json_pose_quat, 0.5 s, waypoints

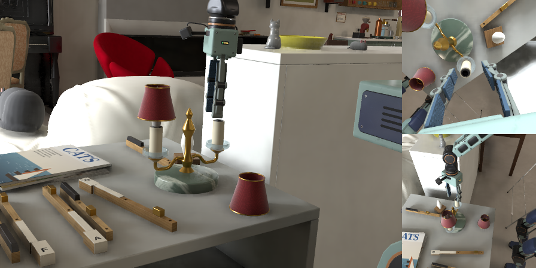R 613 114 176, 0 3 -100, 97 -25 0, 60. Camera -404 650 384, 87 -43 -23, -43 -90 5
{"arm": {"position": [0.613, 0.114, 0.176], "rotation": [0.012, -0.791, -0.611, -0.012], "gripper": 0.060}}

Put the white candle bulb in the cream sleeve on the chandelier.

{"arm": {"position": [0.702, 0.129, 0.152], "rotation": [0.054, -0.804, -0.588, -0.066]}}
